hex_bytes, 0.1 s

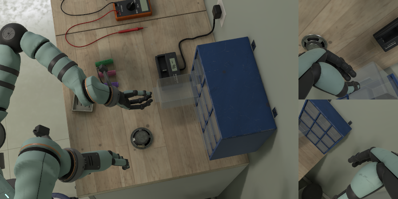R -102 943 207, 0 100 0, 98 0 19, 81, tips 13 -10 103, 18 89 104, 3 89 105. L 0 1282 507, 97 4 22, -3 -96 27, 10, tips 12 -27 104, 18 -48 105, 4 -51 105. Camera 1427, 0 93 36, 100 0 0

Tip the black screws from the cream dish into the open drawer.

80080080080080080000080080080080080080080080080082E7FD77687A93C79BA758008468008007BB7FF8007BA800
